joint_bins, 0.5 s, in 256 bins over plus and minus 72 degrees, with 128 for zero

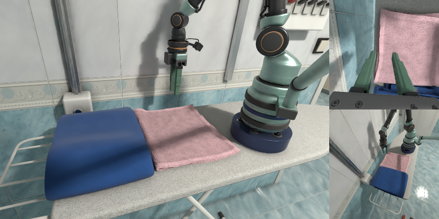R joints 1 8 133 39 -46, 308 -7 975, 0 0 -100, -70 71 0, 33. Camera 69 610 1244, 36 -81 -47, -90 -43 5

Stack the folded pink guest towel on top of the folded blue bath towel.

98 119 133 132 159 105
